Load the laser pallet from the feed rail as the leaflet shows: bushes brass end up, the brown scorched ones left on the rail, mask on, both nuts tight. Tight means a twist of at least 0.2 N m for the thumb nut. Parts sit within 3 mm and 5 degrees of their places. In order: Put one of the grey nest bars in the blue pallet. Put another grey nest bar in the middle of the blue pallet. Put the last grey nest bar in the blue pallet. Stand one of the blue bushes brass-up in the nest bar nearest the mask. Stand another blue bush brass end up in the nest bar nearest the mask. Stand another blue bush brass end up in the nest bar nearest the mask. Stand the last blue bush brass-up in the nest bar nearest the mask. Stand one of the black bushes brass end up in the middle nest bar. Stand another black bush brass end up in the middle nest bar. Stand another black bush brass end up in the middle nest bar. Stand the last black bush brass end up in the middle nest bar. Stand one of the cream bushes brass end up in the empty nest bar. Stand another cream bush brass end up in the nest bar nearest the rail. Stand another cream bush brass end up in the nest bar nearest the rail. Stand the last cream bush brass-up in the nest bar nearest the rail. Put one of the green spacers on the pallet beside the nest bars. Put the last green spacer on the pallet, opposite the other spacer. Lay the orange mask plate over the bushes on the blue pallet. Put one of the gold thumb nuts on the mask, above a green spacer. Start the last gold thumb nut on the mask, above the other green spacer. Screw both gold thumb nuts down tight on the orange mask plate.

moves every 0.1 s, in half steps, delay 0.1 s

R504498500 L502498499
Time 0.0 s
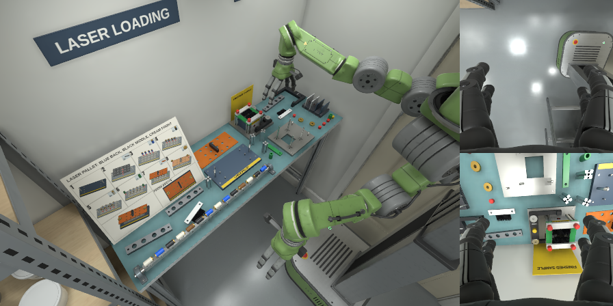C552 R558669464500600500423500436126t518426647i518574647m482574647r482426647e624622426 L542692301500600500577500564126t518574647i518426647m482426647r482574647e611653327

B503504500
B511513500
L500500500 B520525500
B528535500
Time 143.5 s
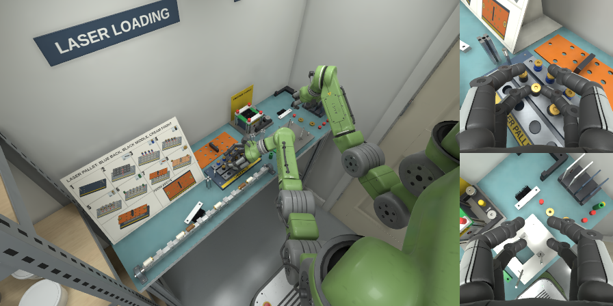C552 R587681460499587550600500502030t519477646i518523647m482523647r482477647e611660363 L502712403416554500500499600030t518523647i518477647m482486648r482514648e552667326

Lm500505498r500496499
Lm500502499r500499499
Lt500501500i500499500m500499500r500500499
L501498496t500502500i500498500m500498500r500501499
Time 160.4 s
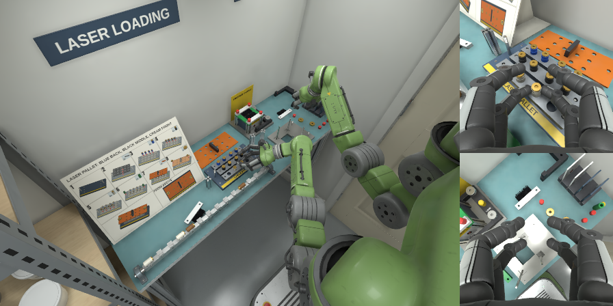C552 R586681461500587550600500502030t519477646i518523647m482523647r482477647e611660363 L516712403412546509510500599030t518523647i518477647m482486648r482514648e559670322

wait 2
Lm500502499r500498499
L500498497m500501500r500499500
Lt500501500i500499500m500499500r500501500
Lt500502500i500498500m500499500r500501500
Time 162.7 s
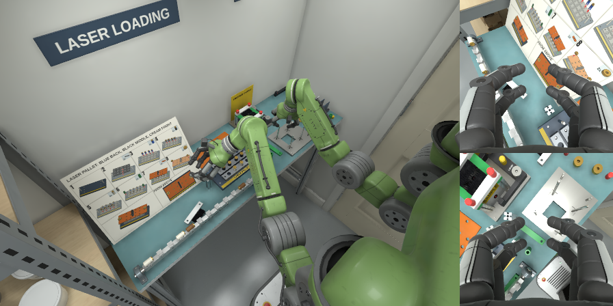C552 R559685432503592538599503486030t519477646i518523647m482523647r482477647e602662355 L471676365427568487482499598030t518523647i518477647m482477647r482523647e538662304

R412516400482520507500 L408440422503482487500
R415514400481522508500 L410440424503482490500
R418514397483524509500 L410440424503482490500
R419514395484524508500 L411440422504482488500
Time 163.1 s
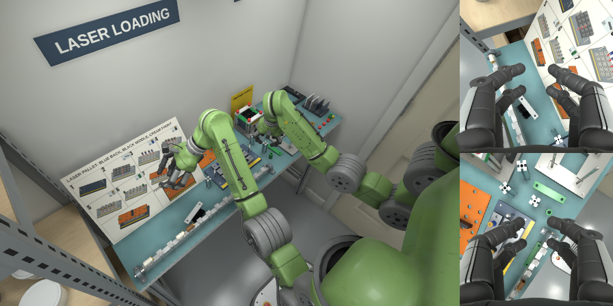C552 R540689410503597526595505469030t519477646i518523647m482523647r482477647e594660351 L451663348437575480469499595030t518523647i518477647m482477647r482523647e527654302

R420512397483524509500 L411440422505482486500
R420512397484524511500e466488482 L411440422506482489500e461468498
R420512397484524511500 L411440425506482489500
R420514397483522512500 L418444430506484489500
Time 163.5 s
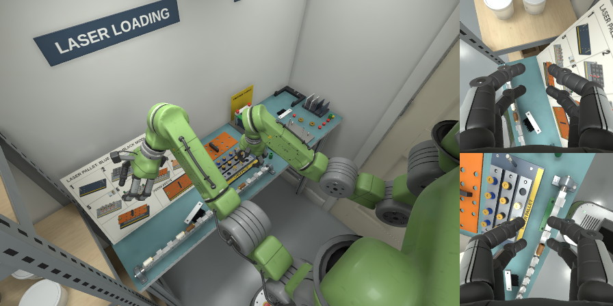C552 R522692387501599515587506452030t519477646i518523647m482523647r482477647e587658346 L431651331447581475456499590030t518523647i518477647m482477647r482523647e513642301

R421514399483522512500 L426452436504486491500
R421516399482520514500 L438466445505488494500e449446484
R418518403482518514500 L451480455504490495500
R417520404480516513500 L470496470501494498500
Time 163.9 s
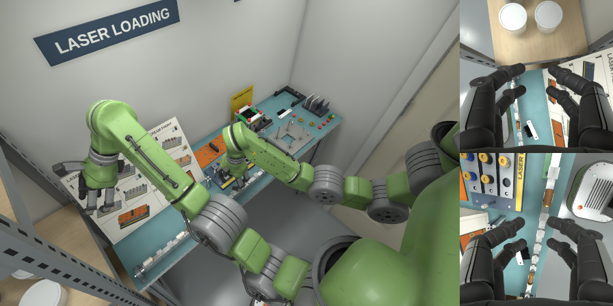C552 R503696364494600503578506438030t519477646i518523647m482523647r482477647e577662341 L415643318457586472446500584030t518523647i518477647m482477647r482523647e498628298

R415520407479516514500 L484504485502496501500
R415526410481514515500 L496508495
R416528413479510517500
R419530421481508515500
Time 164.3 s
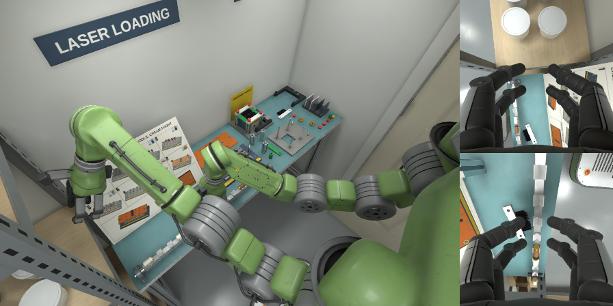C552 R484702343486599490570503429030t519477646i518523647m482523647r482477647e565667337 L411644314459587472444500583030t518523647i518477647m482477647r482523647e494627296

R427532431483508515500
R441534445486506515500
R458534460489502512500
R475530476491502508500
